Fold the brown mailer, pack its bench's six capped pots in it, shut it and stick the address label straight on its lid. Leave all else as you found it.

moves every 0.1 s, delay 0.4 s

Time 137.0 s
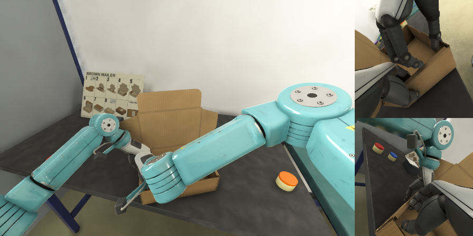C531 R474598322490598518457479588036t515521624i521572624m504572625e558532306 L464611340486599498403486478004t516452622i521433624m504432624e413579280 E494531

Lt501494497i500506498m500503499
Ri500501502 Lt500501500i500499500m500499500
Lt500501500i500499500m500499500
Lt500501500i500498500m500498500
Lt500501500i500498500m500498500
Ri501502501 Lt500508500i500494500m500494500
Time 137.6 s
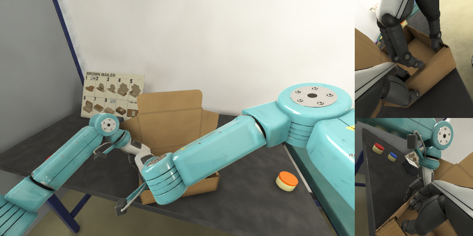C531 R474598322490598518457479588036t515521624i521572625m504572625e558532306 L464611340486599498403486478005t516452622i521433625m504432624e413579280 E494531

Lt500522501i500491500m500492500
Lt500521502i500493501m500494501
Ri500502500 Li500498501m500498501
Lt500506501i500502501m500501501
Lt500503500i500503500m500503500
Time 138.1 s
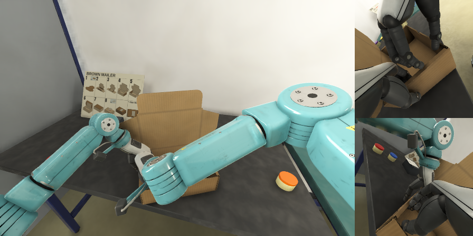C531 R474598322489598518457479588036t515521624i521572626m504572625e558532306 L464611340486599498403486478013t515457622i521429625m504428624e413579280 E494531

L500498501499500499500i500504500m500504500
L501483502500501495500t500501500m500504500
L502466503502501490500e493490502
L501460500502499487500
R501510501 L500463497501496487500
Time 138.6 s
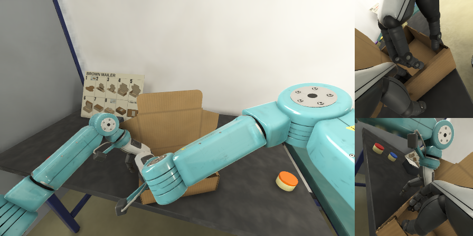C531 R474599322490598518457479588036t515521624i521573625m504572625e558532306 L464611340486599498403486478039t515478624i521424626m504424625e413579280 E494531

R502494502496501497500 L497475492499490489500
R505478502496502499500 L494485487497486491500
R513471499495505503500i500499500e518482496 L493489483495484492500
R524477492492508507500e529486495 L494489482495484492500
R528485490491510508500 L495491483496484492500
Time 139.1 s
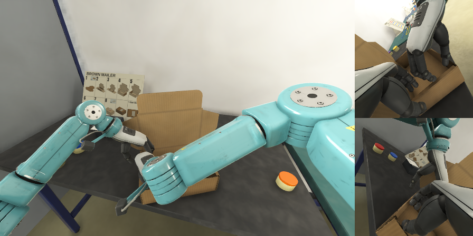C531 R474599322490598518457479588036t515521624i521573625m504572625e558532306 L465597340501600500403501477036t515479624i521427626m504428625e410576280 E494531

R528488490491510509500 L495492485496485493500
R528490489491510509500 L496495490497490495500
R527490490492509508500
R517495493495505504500
R506498498498502501500
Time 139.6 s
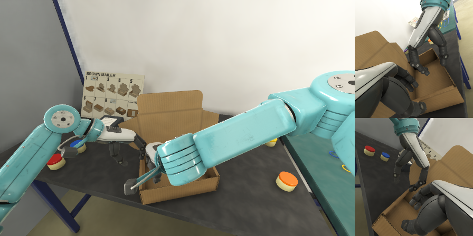C531 R483588319484598508468487594036t515521624i521573626m504572625e569526304 L463588331519598497415515449036t515479624i521427626m504428625e401582270 E494531

R500500500
hold
R500500500
R500495500e501509501 L500495500
R499487499e503519501 L500487499e499485499
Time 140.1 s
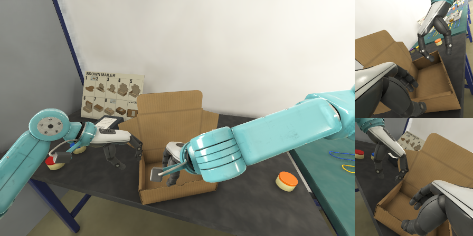C531 R493584315473596500480495598036t515521624i521573626m504572625e583527301 L462587328524597496421518442036t515479624i521427626m504428625e398584267 E494531

R500480499e503520499 L500479499e499476497
R501475499501500500500e502515496 L500474499e501472497
R500475500e500509494 L500474500e502473497
R500478501e499504494 L500477500e503475497
R500479500e498502494 L500479500e503477497
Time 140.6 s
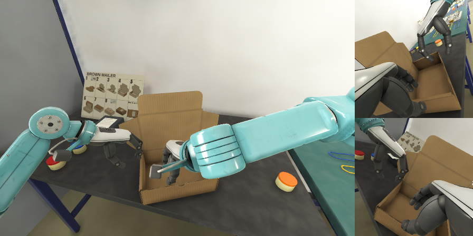C531 R493583315474596500481495598036t515521624i521573626m504572625e583533302 L462586329524597496421517442036t515479624i521427626m504428625e398582268 E494531

R500481500e497502493 L500481500e503478496
R499482501e496504492 L500482501e503478496
R499486501e495508491 L500486501e503479495
R500493500499500500500e495515492 L500493501e502487496
Re496515495
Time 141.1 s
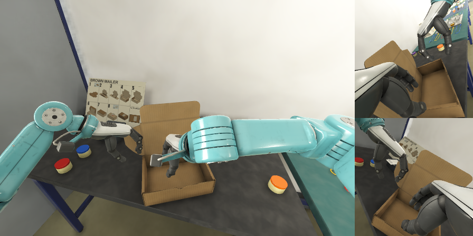C531 R493582320474596501481494598036t515521624i521573626m504572625e583547304 L462584333524597496421517442036t515479624i521427626m504428625e399579271 E494531

R500501501
hold
hold
R503498500501501500500 L499498499501499500500
R517490506505503498500 L491492499503493500500
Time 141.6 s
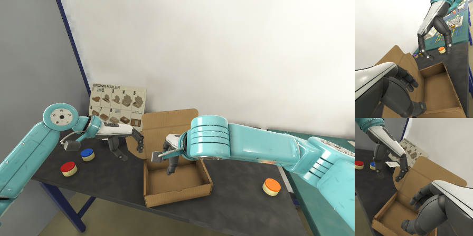C531 R492585324474596500481495598036t515521624i521573626m504572625e580562304 L461587337524597496421517442036t515479624i521427626m504428625e400581273 E494531

R533480513509506496500 L483485498505486500500
R541475515512508496500 L480482497507482500500
R543475516512509496500 L480482497508481500500
R542476516512508495500 L480482497508482500500
R541476516512508495500 L480482497507482501500
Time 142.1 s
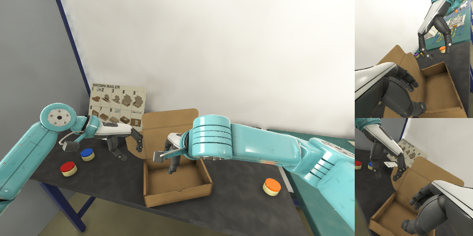C531 R495583325475597503483492598036t515521624i521573626m504572625e582562303 L460586337524597499423518439036t515479624i521427626m504428625e398581272 E494531

R541476516511508495500e526484487 L481482498507482501500
R542476516511508495500 L481482498507482500500
R542476516512508495500 L480482498507482500500
R541476516512509495500 L480482498507482500500
R541476516512509495500 L481483498507482501500
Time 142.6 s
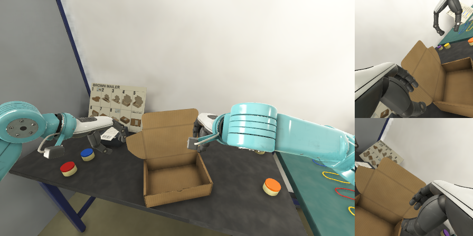C531 R518570334484595528496471596036t515521624i521573626m504572625e597555299 L449576336520596520447528420036t515479624i521427626m504428625e389580263 E494531

R541477517512508495500 L481483498507482501500
R541477517512508495500e522492480 L481482498508482501500
R538478515511508496500 L481482498508482501500
R524486509507505497500 L481482498507482500500
L481482499507482500500
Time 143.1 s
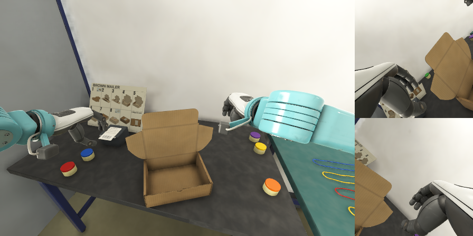C531 R541557344498587549507451587036t515521624i521573626m504572625e610549290 L438566336510592538476540411036t515479624i521427626m504428625e385578259 E494531

R501500501 L481483499507482501500
L481483499507482501500
L482483498507482501500
L483484499507483501500
L489490499504490500500
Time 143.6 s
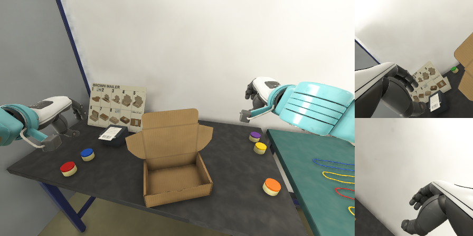C531 R556547350509579561512438578036t515521624i521573626m504572625e617546283 L428557335496586551503551414036t515479624i521427626m504428625e384576261 E494531

L496496500501496500500
hold
hold
hold
B502504495
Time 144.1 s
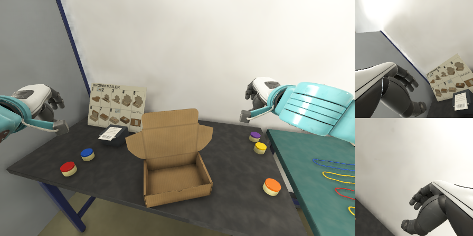C531 R556548350509579561512438578036t515521624i521573626m504572625e617546283 L417548335478579557529561426036t515479624i521427626m504428625e386573264 E494531

B505511485
B508519474
B512526464
B515533455
B518538447
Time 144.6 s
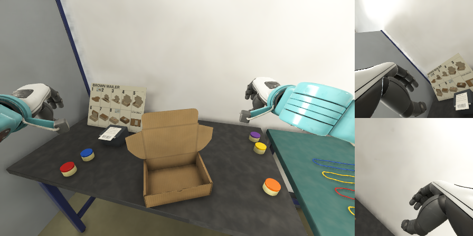C531 R556548350509579561512438578036t515521624i521573626m504572625e617546283 L417547335477579557529562427036t515479624i521427626m504428625e386573265 E494531

B521543440
B524547434
B526551429
B527553425
B527554423
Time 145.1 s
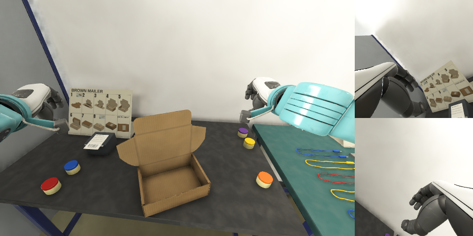C531 R556548350509579561512438578036t515521624i521573626m504572625e617546283 L417547335477579557529561427036t515479624i521427626m504428625e386573265 E494531

B528555423
B528555424
B527553426
B525549429
B523546434
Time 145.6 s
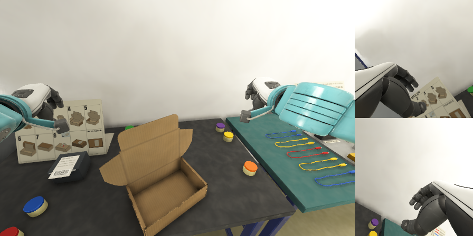C531 R556548350509579561511438578036t515521624i521573626m504572625e617546283 L417547335477579557529561427036t515479624i521427626m504428625e386573265 E494531

B520542441
B517537449
B515531457
B512524466
B508517476
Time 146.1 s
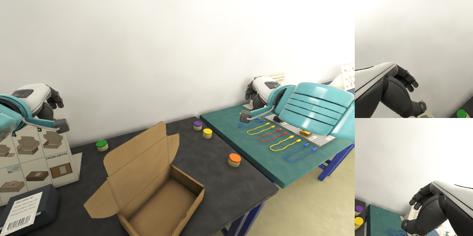C531 R556548350509579561512438578036t515521624i521573626m504572625e617546283 L417547335477579557529561427036t515479624i521427626m504428625e386573265 E494531

B504510487
hold
hold
hold
hold
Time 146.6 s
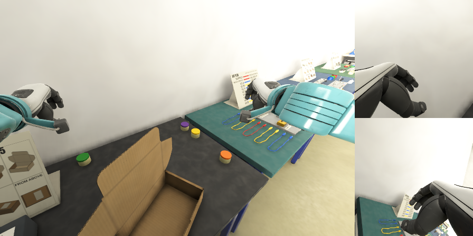C532 R556548350509579561511438578036t515521624i521573626m504572625e617546282 L417548335477579557529561427036t515479624i521427626m504428625e386573265 E494531

hold
L490518511497500499500t500505500i500496500m500495500
L480535523493500497500t500511500i500490500m500489500
L475543528492500497500t500515500i500485500m500485500
L475543527492500497500t500517500i500483500m500483500
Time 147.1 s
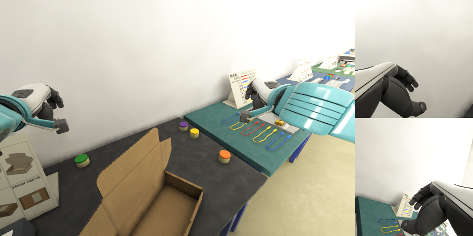C531 R556548350509579561512438578036t515521624i521573626m504572625e617546283 L417547335477579557529561427036t515479624i521427626m504428625e386573265 E494531

L475543527492500497500t500515500i500486499m500486500
L475543527493500496500m500491500
L475543527493500496500i500496500
L476543527492500497500e503503501
L476543528492500497500
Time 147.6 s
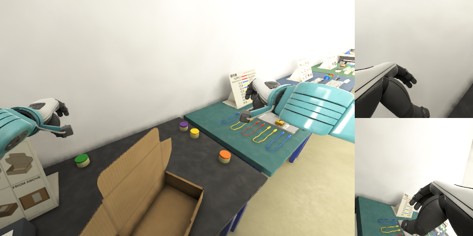C531 R556548350509579561512438578036t515521624i521573626m504572625e617546283 L408564345481586548531552420067t515493624i521412626m504412625e385578259 E494531

L476542528493501497500
L476543528493501497500
L476543527493500497500
L476543528493500497500
L478540526493500497500
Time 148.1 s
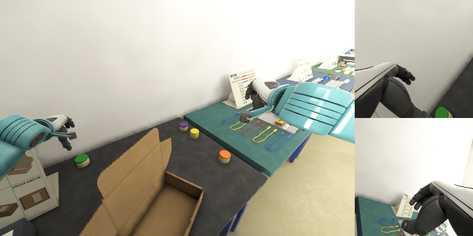C531 R556548350509579561512438578036t515521624i521573626m504572625e617546283 L395588359486593534534537414085t515503624i521403626m504403625e386581259 E494531

L486524517
L496508506499500500500
hold
hold
hold
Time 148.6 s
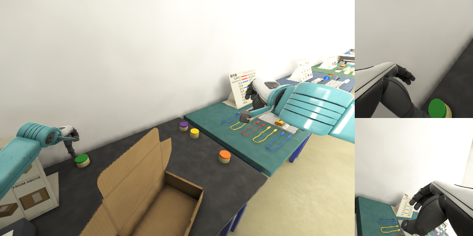C531 R556548350509579561512438578036t515521624i521573626m504572625e617546283 L383609372492597522535523409085t515503624i521403626m504403625e394580269 E494531

hold
L501519500t500495500i500504500m500505500
L502539500
L502549499t500495500i500504500m500505500
L501546500t500495500i500503500m500505500
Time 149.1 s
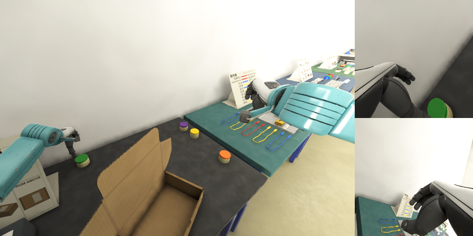C531 R556548350509579561512438578036t515521624i521573626m504572625e617546283 L381613374492598519536521409085t515503624i521403626m504403625e395579270 E494531

L500536499t500495500i500503500m500505500
L501525500t500495500i500503500m500505500
L500513500t500495500i500503500m500505500
Lt500496500i500504500m500505500
Lt500496500m500505500
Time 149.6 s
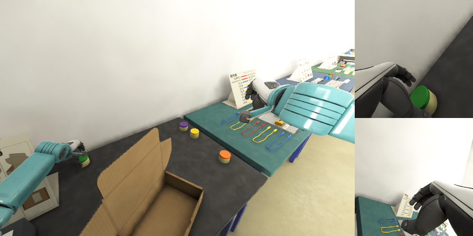C531 R556548350509579561512438578036t515521624i521573626m504572625e617546283 L382633374492598519536521409072t515496624i521408626m504410625e400584271 E494531

Lt500496500i500504500m500505500
Lt500496500i500504500m500505500
Lt500496500i500504500m500505500
Lt500501500i500504500m500501500
Li500504500
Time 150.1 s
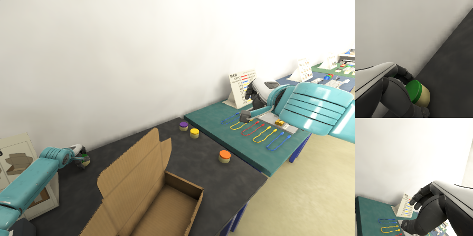C531 R556548350509579561512438578036t515521624i521573626m504572625e617546283 L382638374492598519536521409060t515490624i521413626m504417625e402585271 E494531

Li500504500
Li500505500
Li500505500
Lt500498500i500501500m500501500
Lt500491499i500503499m500503499
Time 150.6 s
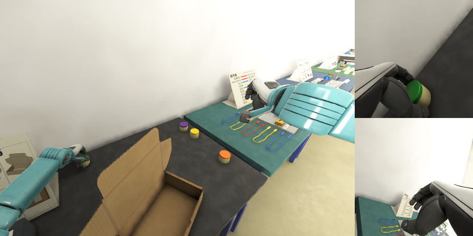C531 R556548350509579561512438578036t515521624i521573626m504572625e617546283 L382638374492598519536521409054t515489624i521420626m504420626e402585271 E494531

Lt501485499i500507499m500505499
Lt501483498i500510498m500505499
Lm500505499
Lt501483498i499512498m500507499
hold
